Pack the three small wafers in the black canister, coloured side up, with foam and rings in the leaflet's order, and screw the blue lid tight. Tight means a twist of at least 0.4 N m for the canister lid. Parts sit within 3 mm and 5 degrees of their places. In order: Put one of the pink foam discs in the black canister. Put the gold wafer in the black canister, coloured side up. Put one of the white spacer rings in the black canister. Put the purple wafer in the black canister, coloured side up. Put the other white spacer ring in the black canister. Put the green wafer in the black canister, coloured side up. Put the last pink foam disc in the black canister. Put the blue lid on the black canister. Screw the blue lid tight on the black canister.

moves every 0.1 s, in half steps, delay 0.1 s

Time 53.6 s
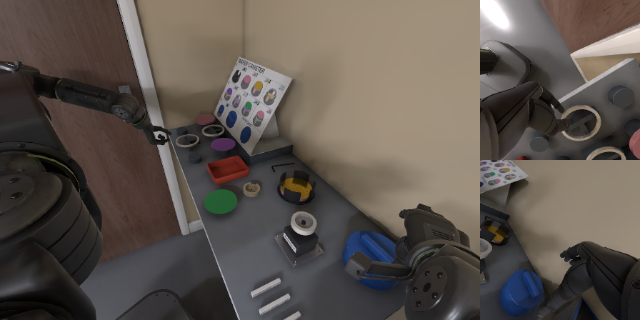C536 R565578299523591535551458575080t513490603i518589604m503590605r489590602l476588586e494541211 L427609443575542552534409524006t513474604i513447605m506464562r492467555l482467550e336544415

L509526494500504500500
L514540497
L515544502
L514540505
L510532506
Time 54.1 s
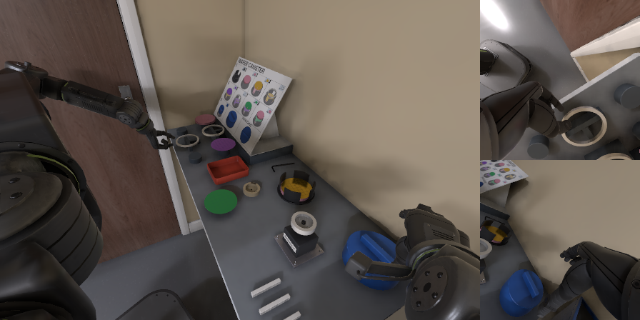C536 R565578299523591535551458575080t513490603i518589604m503590605r489590602l476588586e494541211 L430615443575542550535409524010t512476604i513445605m506464562r492467555l482467550e339545418

L510520506
L510512508
L513506509
L515502509t500498500i500502500
L510500508t500497499i500504499
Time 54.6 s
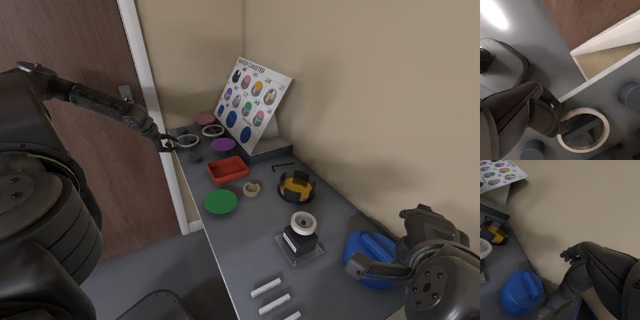C536 R565578299523591535551458575080t513490603i518589604m503590605r489590602l476588586e494541211 L432619445575542550535409524010t512476604i513445605m506464562r492467555l482467550e343546420

L505498503t500499500i500502500
L500496500t500497500i500504500
Lt500498501
Li500504500
Lt500497500i500504500
